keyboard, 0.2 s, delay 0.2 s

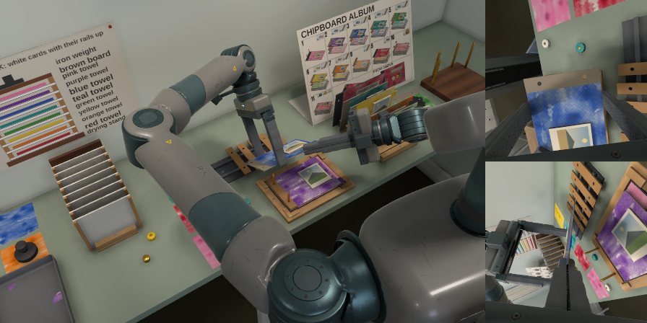R 113 824 800, -94 34 9, 26 85 -46, 1. L 14 846 801, 27 85 -45, -42 53 74, 119. Camera 966, -5 73 68, 100 7 0

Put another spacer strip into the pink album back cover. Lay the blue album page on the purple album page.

R> d1 r1 z15 L> x6
